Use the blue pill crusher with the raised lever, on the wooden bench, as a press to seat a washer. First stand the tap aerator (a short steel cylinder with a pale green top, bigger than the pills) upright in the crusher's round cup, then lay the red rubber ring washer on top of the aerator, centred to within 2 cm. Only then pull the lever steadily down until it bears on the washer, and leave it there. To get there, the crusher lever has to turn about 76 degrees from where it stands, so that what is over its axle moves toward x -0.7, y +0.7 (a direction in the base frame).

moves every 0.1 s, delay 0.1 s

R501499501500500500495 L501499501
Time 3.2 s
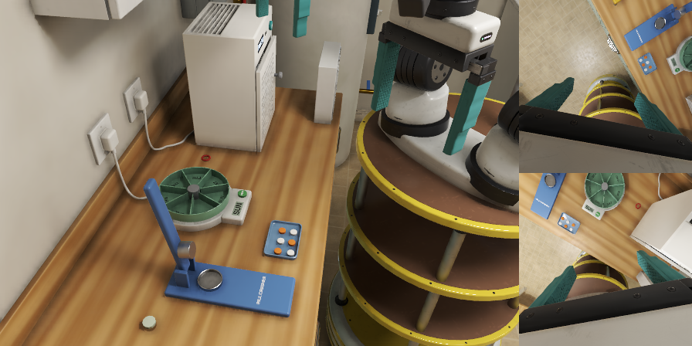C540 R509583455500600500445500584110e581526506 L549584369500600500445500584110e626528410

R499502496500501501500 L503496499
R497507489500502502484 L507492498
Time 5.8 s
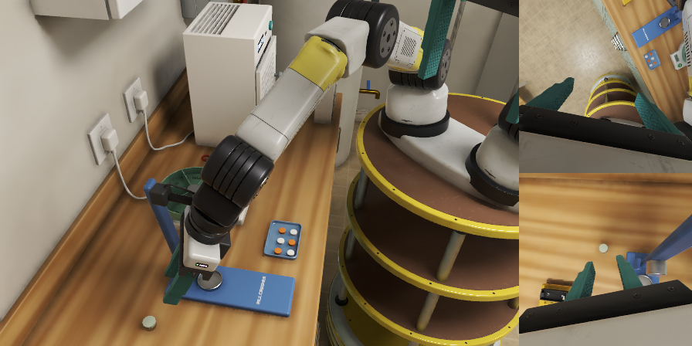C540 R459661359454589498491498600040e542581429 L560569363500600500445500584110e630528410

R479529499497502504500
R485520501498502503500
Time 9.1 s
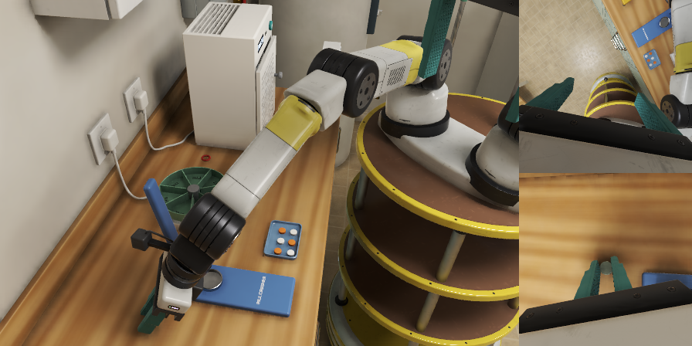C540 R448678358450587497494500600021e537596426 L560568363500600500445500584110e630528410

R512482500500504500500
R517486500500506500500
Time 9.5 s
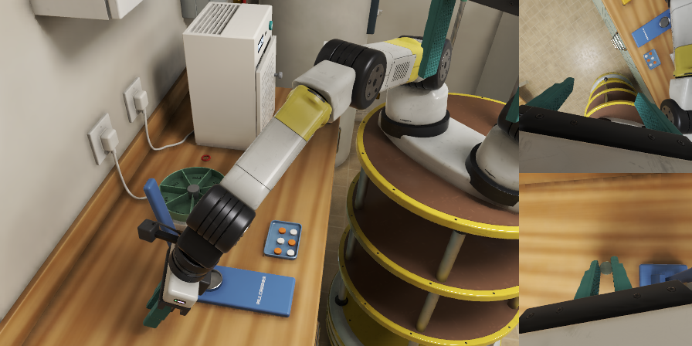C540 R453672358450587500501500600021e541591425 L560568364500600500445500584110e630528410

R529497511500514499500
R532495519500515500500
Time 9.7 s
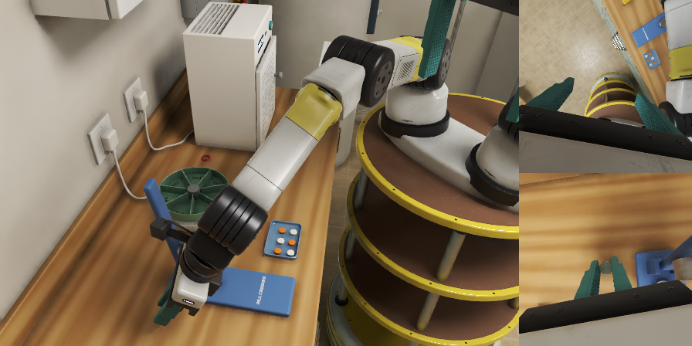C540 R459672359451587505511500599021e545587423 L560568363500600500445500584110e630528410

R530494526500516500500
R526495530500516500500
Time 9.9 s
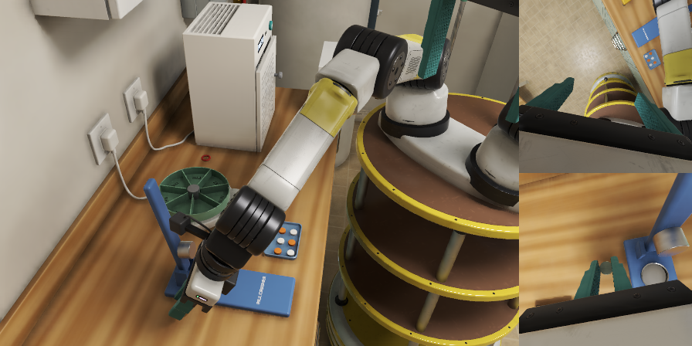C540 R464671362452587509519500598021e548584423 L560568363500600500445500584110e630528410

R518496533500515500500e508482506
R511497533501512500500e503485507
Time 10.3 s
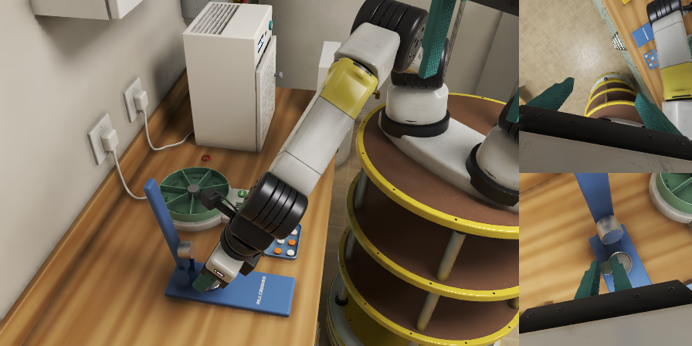C540 R473669377455587520541500591021e553572427 L560568363500600500445500584110e630528410

R502500511
R501499504500501500500
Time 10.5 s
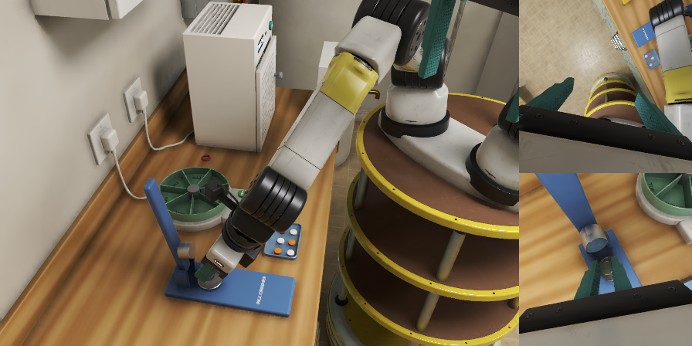C540 R473670380455586522544500590021e554571427 L560568363500600500445500584110e630528410

hold
hold
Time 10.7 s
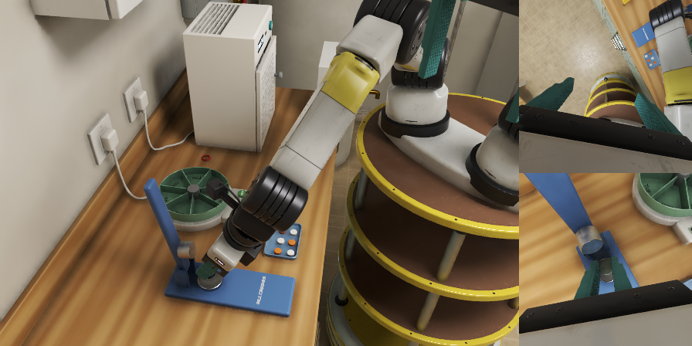C540 R473670381455587523545500589021e554572427 L560568363500600500445500584110e630528410

R500505501
R499510501
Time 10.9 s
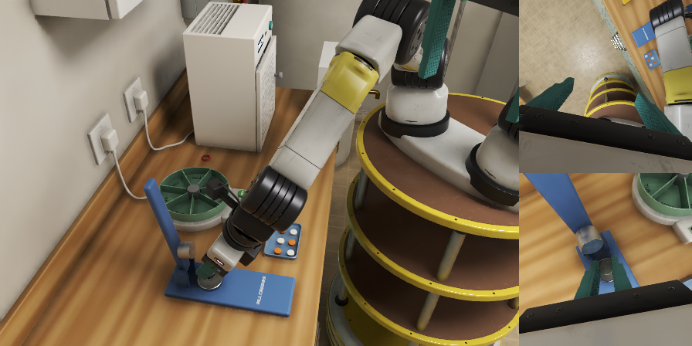C540 R473670380455587523545500589021e554572427 L560568363500600500445500584110e630528410

R499511501
R500508501500500500514
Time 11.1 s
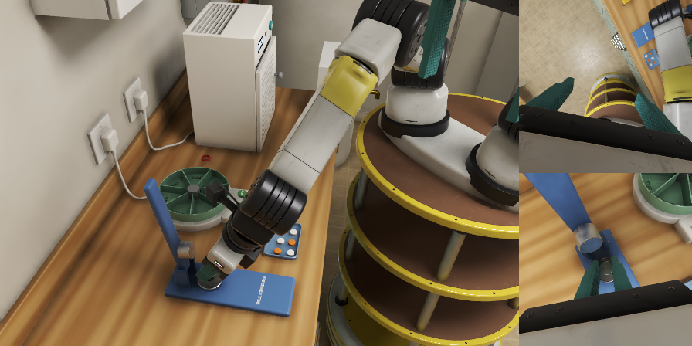C540 R473673380455587523545500589021e553574426 L560568363500600500445500584110e630528410

R501504502500500500509
hold
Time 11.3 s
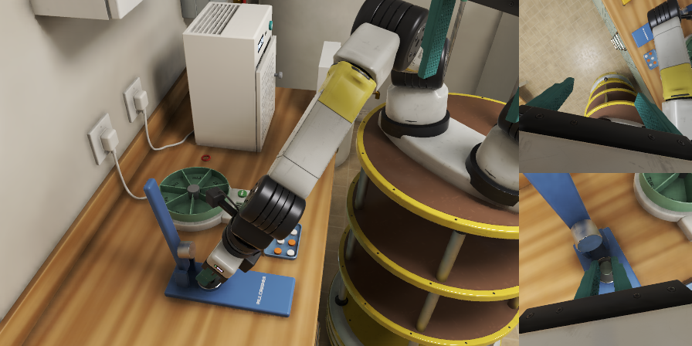C540 R473674380455587523545500589021e553574426 L560568363500600500445500584110e630528410

hold
hold
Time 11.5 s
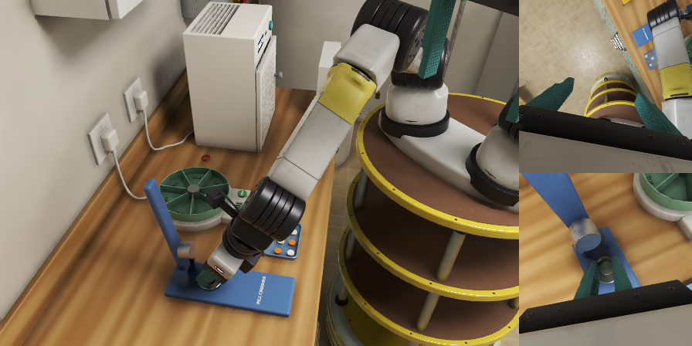C540 R473675381455587523545500589035e553574426 L560568363500600500445500584110e630528410

hold
hold
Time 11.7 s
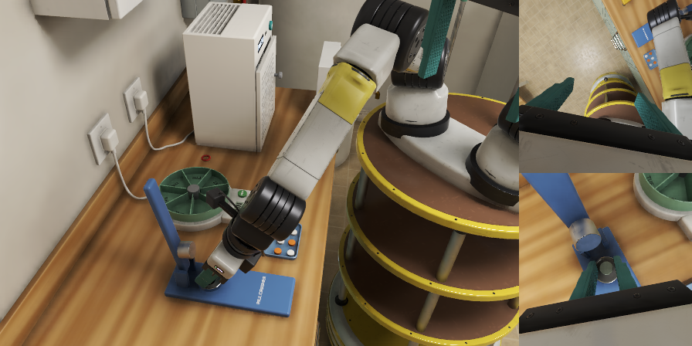C540 R473675381455587523545500589030e553574426 L560568363500600500445500584110e630528410

hold
R505493502499501500500
R509486505498502500500
R513484516497505499500
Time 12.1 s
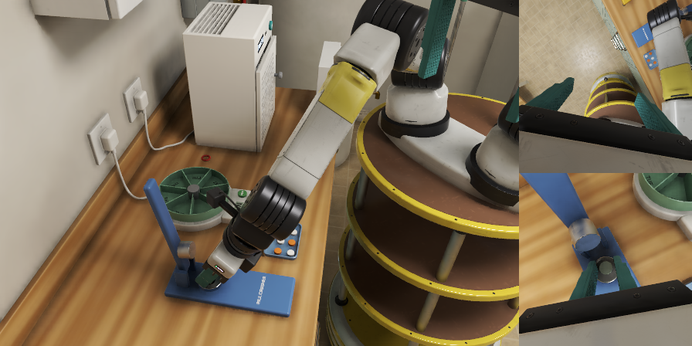C540 R474673381456587522546501589030e555571427 L560568363500600500445500584110e630528410

R514485529496509498500
R512489542495512497500
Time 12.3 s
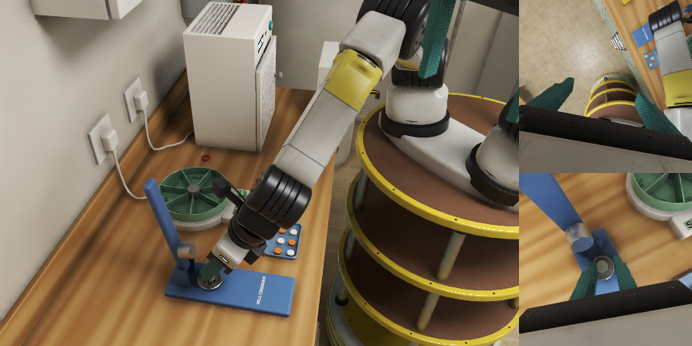C540 R476670383457587522548502588030e556568428 L560568363500600500445500584110e630528410

R509492550494514496505
R504493555494516496500
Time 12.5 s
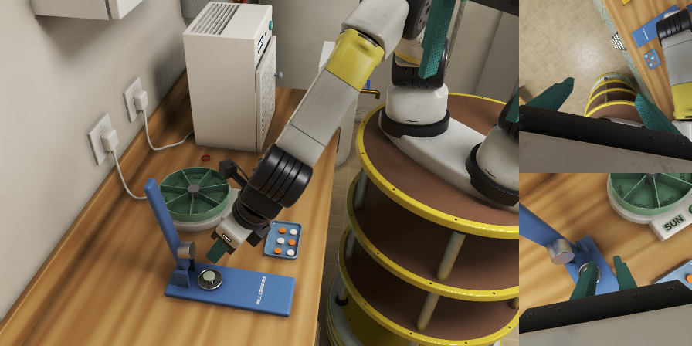C540 R479668392460589522556504583030e557561433 L560568363500600500445500584110e630528410

R500492555494516496509
R495491555495515496500
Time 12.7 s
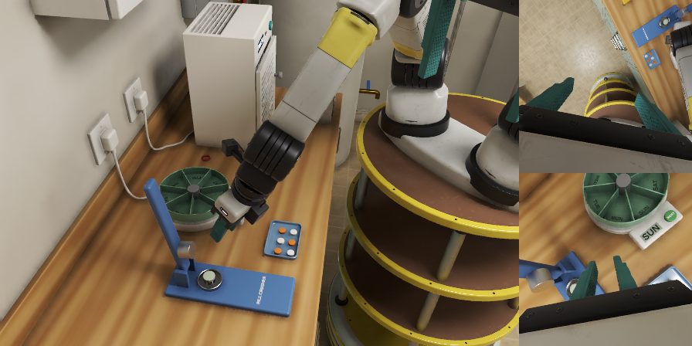C540 R480666407467592522568507573030e556553444 L560568364500600500445500584110e630528410

R492491555496515497512
R490493553496515497500
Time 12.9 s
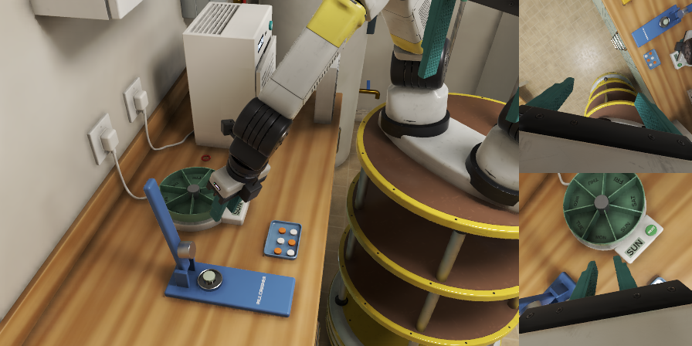C540 R478664419472593522576508565030e554549450 L560568364500600500445500584110e630528410

R489493553496515497500e485492529
R489495554497515496500
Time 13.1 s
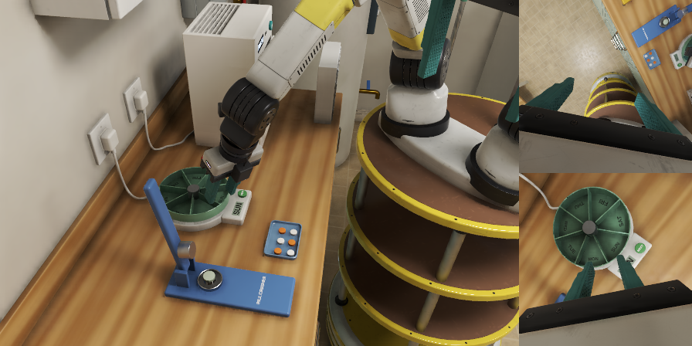C540 R476663430476595522583508555042e552546457 L560568364500600500445500584110e630528410

R489497554497515497500 L501499501
R489500553497516497500
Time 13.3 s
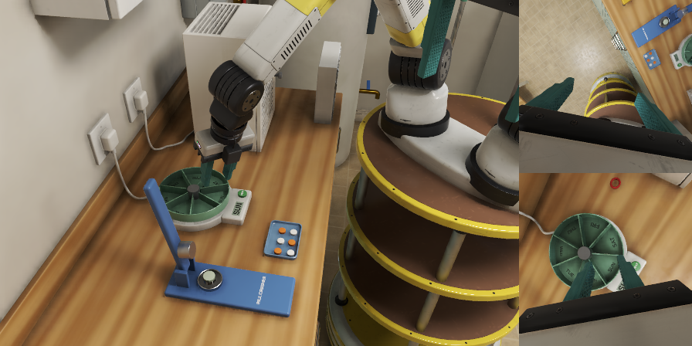C540 R474662439480595522587507548042e550546460 L560568364500600500445500584110e630528410

R489502553498516497500
R488507552499515497500
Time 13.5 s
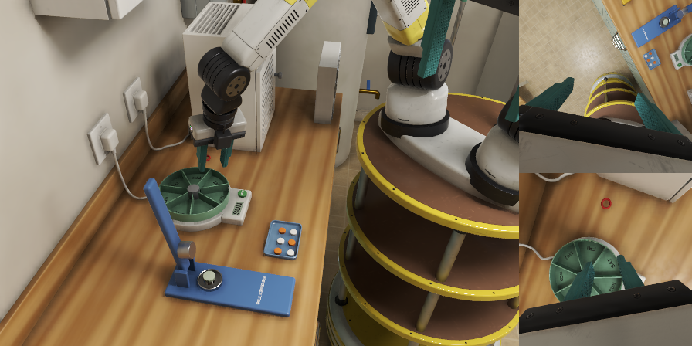C540 R471662454486597522594506534042e546545468 L560568364500600500445500584110e630528410

R488512550499515497500
R490516545499514497500
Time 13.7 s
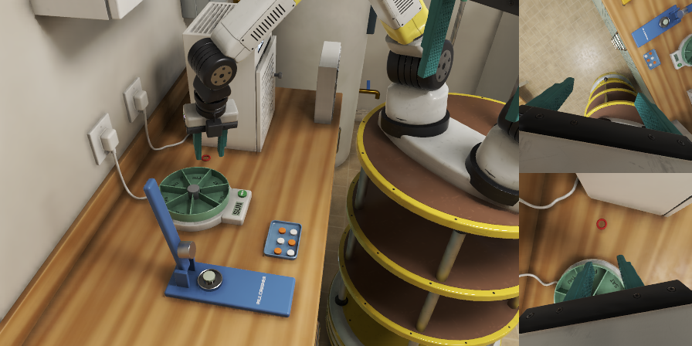C540 R468664465491597523597504523042e542547471 L560568364500600500445500584110e630528410

R492518538499511498500
R494517527499508499500
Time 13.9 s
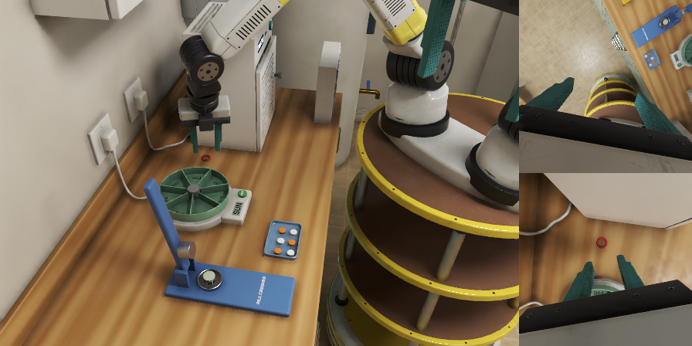C540 R465668474496597523599501513042e537550473 L560568364500600500445500584110e630528410

R496512517500505499500
R499506508
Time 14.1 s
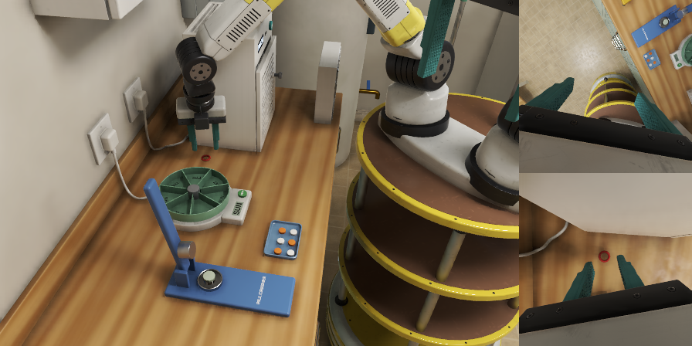C540 R464672479498598522600501507042e534552474 L560568364500600500445500584110e630528410

R500501502500501500500
hold
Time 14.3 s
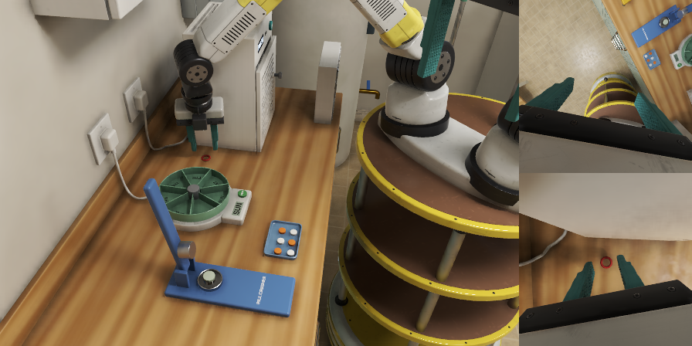C540 R464673481499597522600500506042e534552474 L560568364500600500445500584110e630528410

R501499500
hold
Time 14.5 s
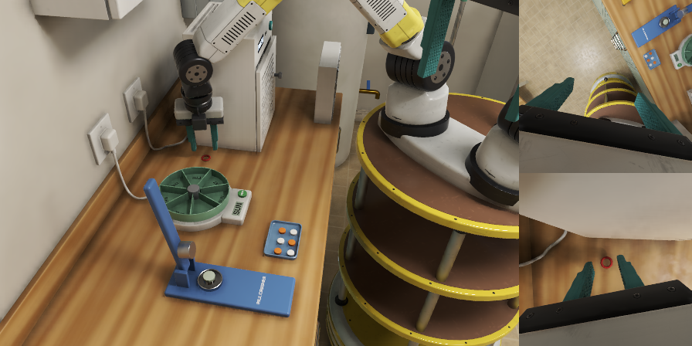C540 R464673481499597522600500506042e534552474 L560568364500600500445500584110e630528410

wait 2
R501499499
hold
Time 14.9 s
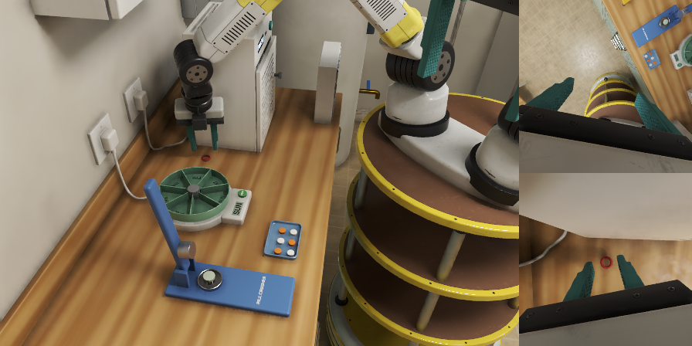C540 R464673480499597522600500506042e534552474 L560568364500600500445500584110e630528410

hold
hold
R501504502
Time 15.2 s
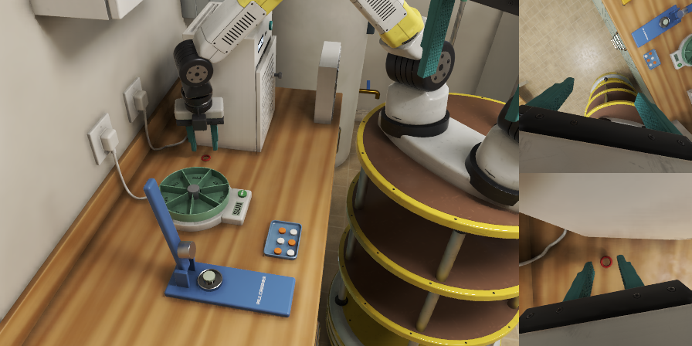C540 R464673480499597522600500506042e534552474 L560568364500600500445500584110e630528410

R501510503
R500514504
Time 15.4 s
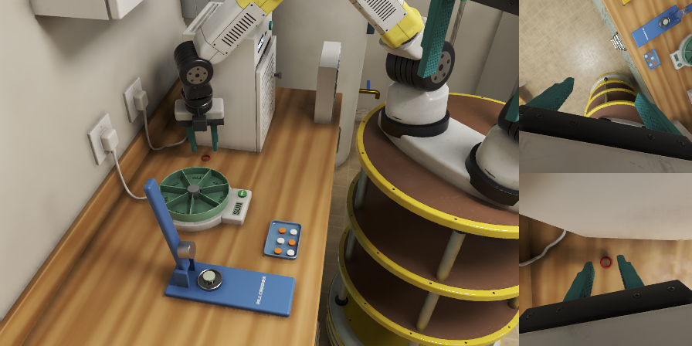C540 R464674481499597522600500506042e534552474 L560568364500600500445500584110e630528410

R501515504
R501512503
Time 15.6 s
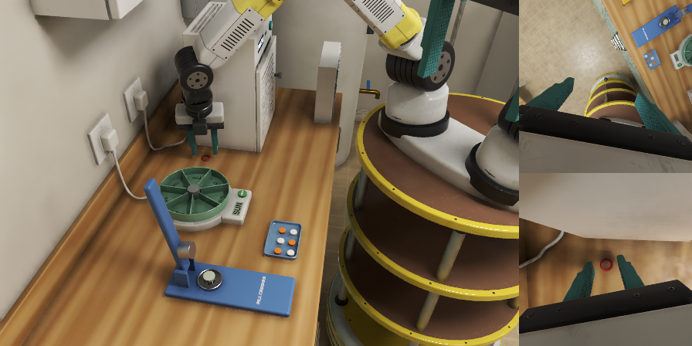C540 R464678481499597522600500506042e531555473 L560568364500600500445500584110e630528410

R501508503
R501504502
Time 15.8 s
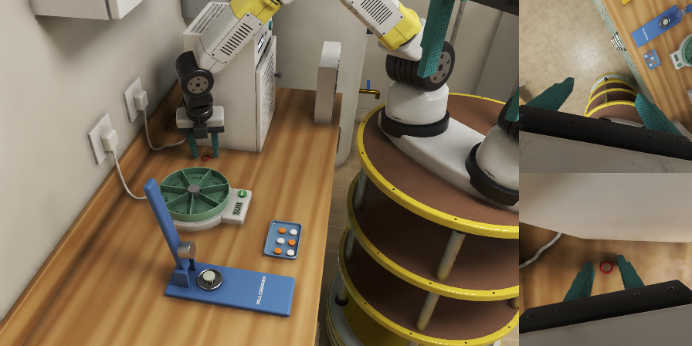C540 R463680482499597522600500506042e531555473 L560568364500600500445500584110e630528410

hold
hold
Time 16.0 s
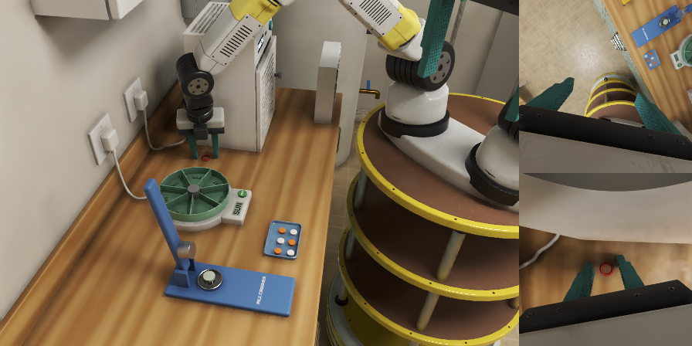C540 R464681482499597522600500506042e530556473 L560568364500600500445500584110e630528410

R501499500500500500475
hold
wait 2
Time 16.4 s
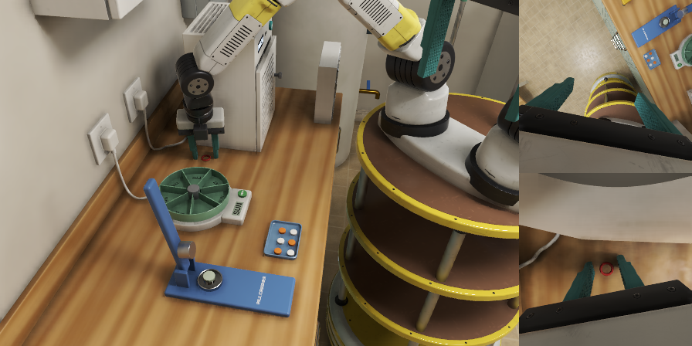C540 R464681482499597522600500506025e530556473 L560568364500600500445500584110e630528410

hold
hold
R501499501500500500492
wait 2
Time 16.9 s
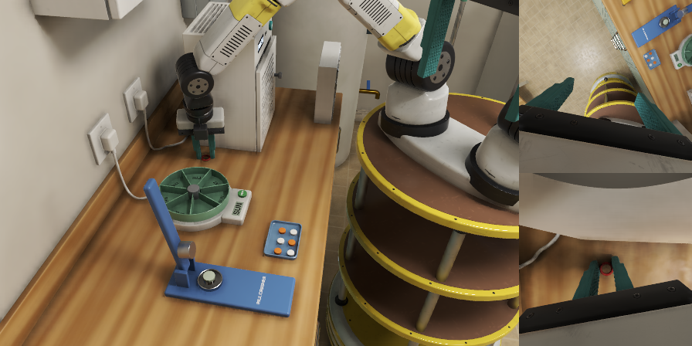C540 R464681482499597522600500506024e530556473 L560568364500600500445500584110e630528410

R501500500
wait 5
R502492498500499501500
R502482494500498500500
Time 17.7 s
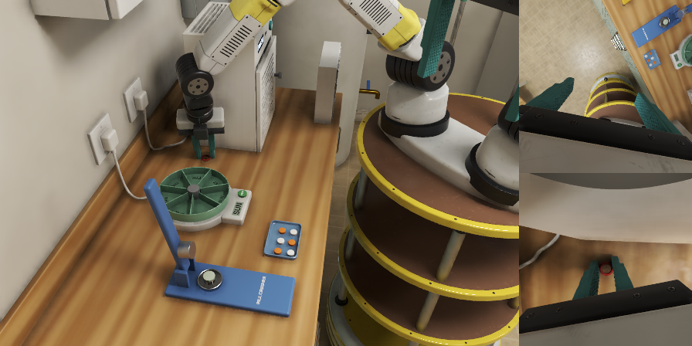C540 R464681482499597522600500506024e530556473 L560568364500600500445500584110e630528410

R504473486499494500500
R507469478499489500500
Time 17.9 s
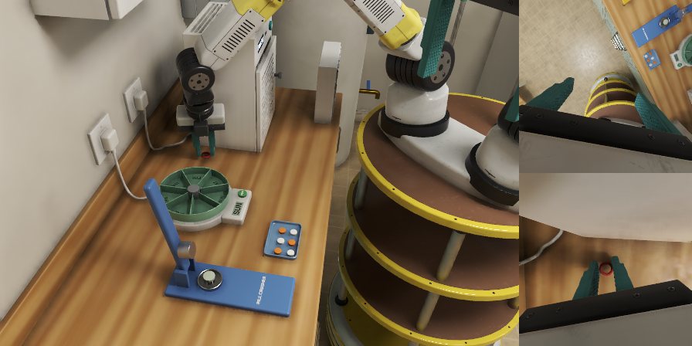C540 R464676480498597522600500508024e532554473 L560568364500600500445500584110e630528410

R509471471499486499500e516485502
R510476466499484499500
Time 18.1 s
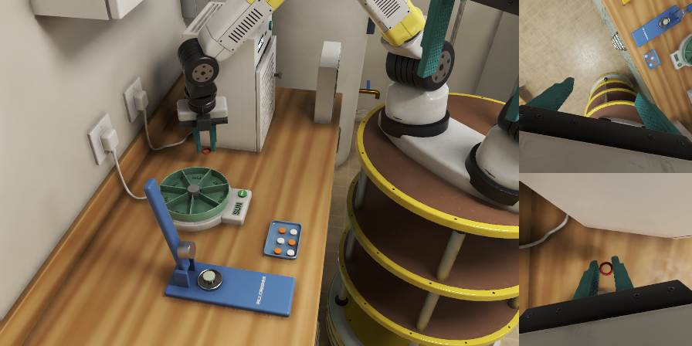C540 R466669474496598521598500518024e537550473 L560568364500600500445500584110e630528410

R509482462499483499500
R510486459499483499500
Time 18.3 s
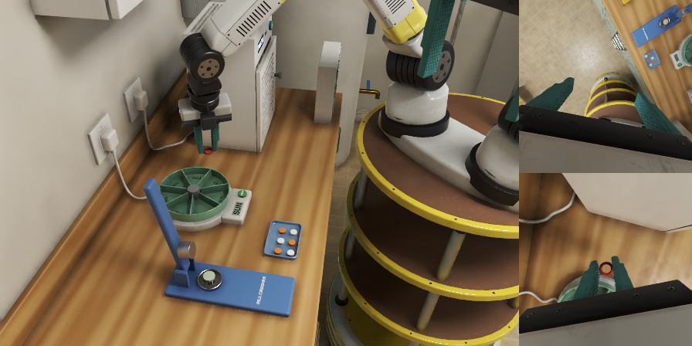C540 R468664466494598519595500531024e540547474 L560568364500600500445500584110e630528410

R509491457499483500500
R509495455499482500500
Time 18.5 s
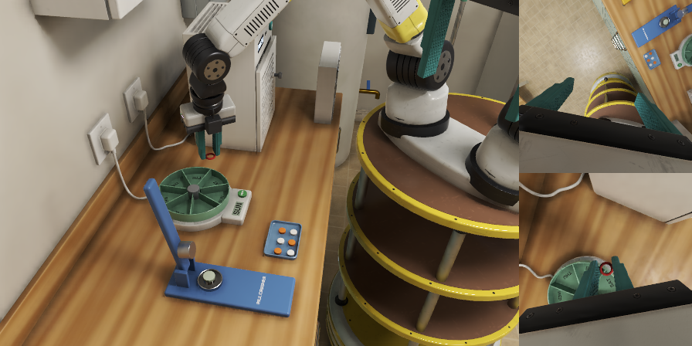C540 R470661455491598518589500546024e544545471 L560568364500600500445500584110e630528410

R510499454499482500500
R510502453499483500500
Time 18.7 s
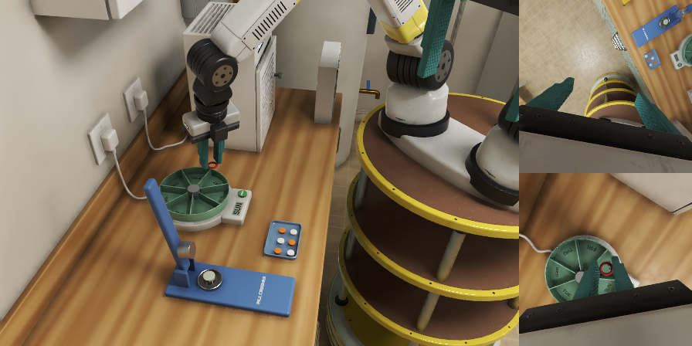C540 R471661447490598516583500555024e544545470 L560568364500600500445500584110e630528410

R510503451499483500500
R509504451499483500500
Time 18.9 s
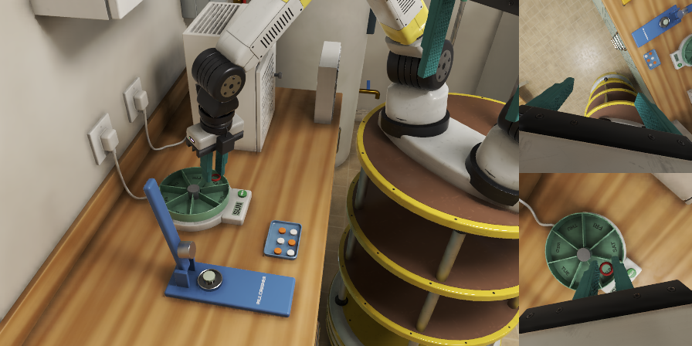C540 R474662433487598514573500568024e545547464 L560568364500600500445500584110e630528410

R510506452499483500500
R510507451500482501500
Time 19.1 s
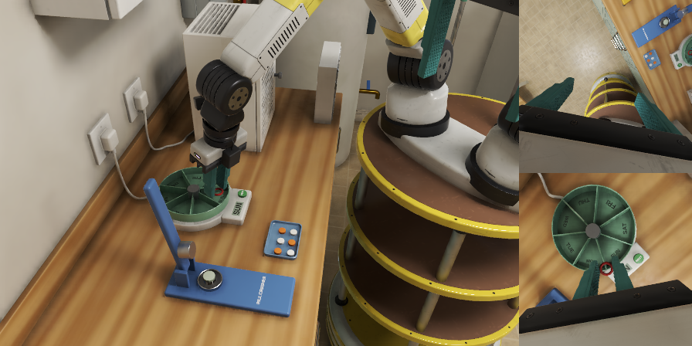C540 R475663425486598512566500575024e545548462 L560568364500600500445500584110e630528410

R509508451500482501500
R508509450500483501500
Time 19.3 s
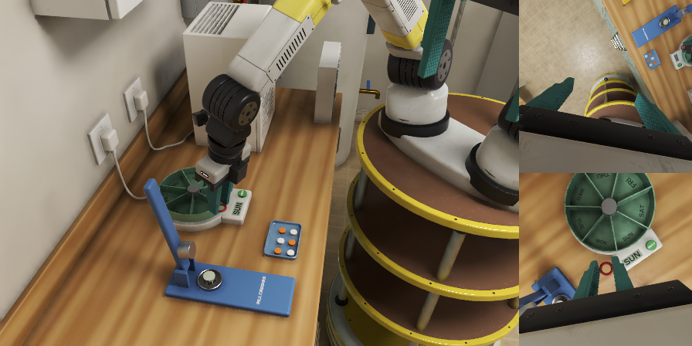C540 R478665414484598511555500583024e545550458 L560568364500600500445500584110e630528410

R503510450500483502500
R499509450500483502500
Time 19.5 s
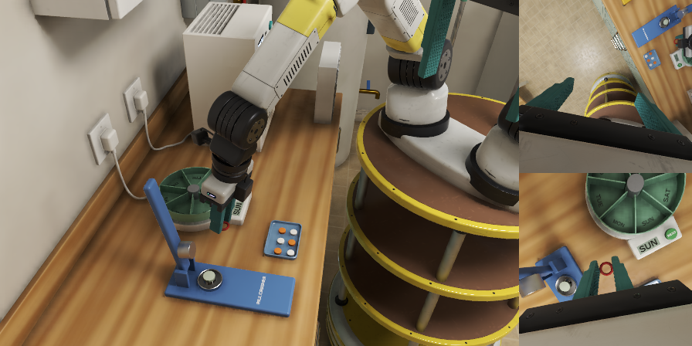C540 R479668400481598508541500591024e545556449 L560568363500600500445500584110e630528410

R492507455500485502500
R487504461500487502500e487529481
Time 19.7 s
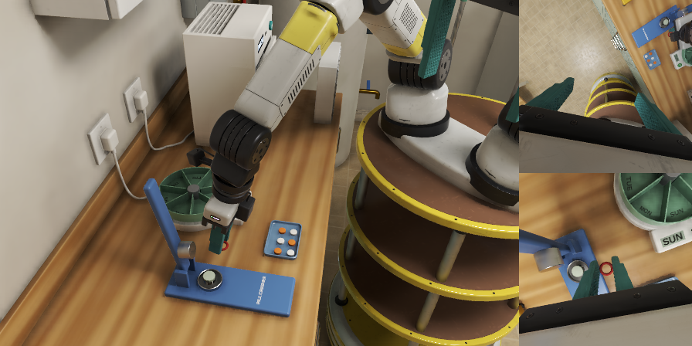C540 R477669390479598507530500595024e543562444 L560568363500600500445500584110e630528410

R487502471500491501500
R489501482500494501500
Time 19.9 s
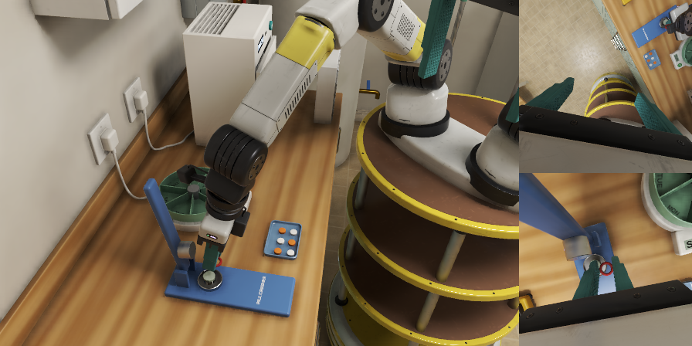C540 R474670383479598506523499597024e541567441 L560568363500600500445500584110e630528410

R495500492
R499499499
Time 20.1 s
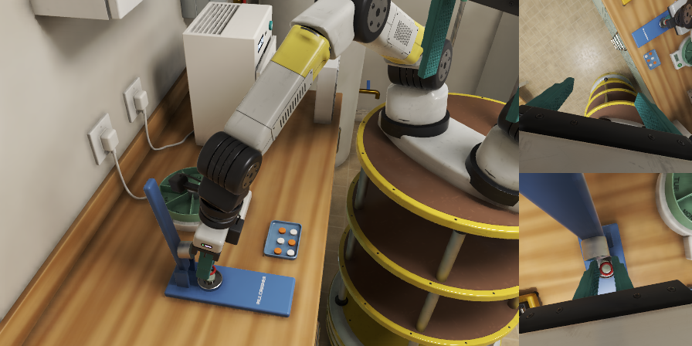C540 R473670380478597505520500598024e540569440 L560568363500600500445500584110e630528410

hold
hold
